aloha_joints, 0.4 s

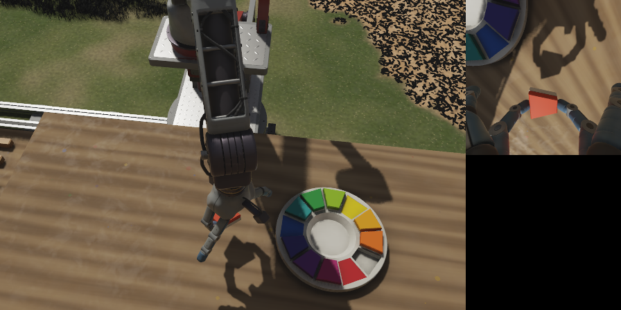R joints -17 42 91 0 48 53, 861 175 924, 0 0 -100, 81 -59 0, 126, tips 18 -98 131, 18 104 128, -18 29 147, -18 -29 147. Torso joints 430. Camera 1249 227 1716, -57 -7 -82, -12 99 0
[-0.291, 0.725, 1.591, -0.005, 0.830, 0.923, 1.00, 0.018, -0.098, 0.131, 0.018, 0.104, 0.128, -0.018, 0.029, 0.147, -0.018, -0.029, 0.147, 0.430]

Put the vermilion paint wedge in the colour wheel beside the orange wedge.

[-0.368, 0.766, 1.485, 0.006, 0.893, 1.296, 1.00, 0.018, -0.098, 0.132, 0.018, 0.104, 0.128, -0.018, 0.014, 0.143, -0.018, -0.015, 0.144, 0.430]
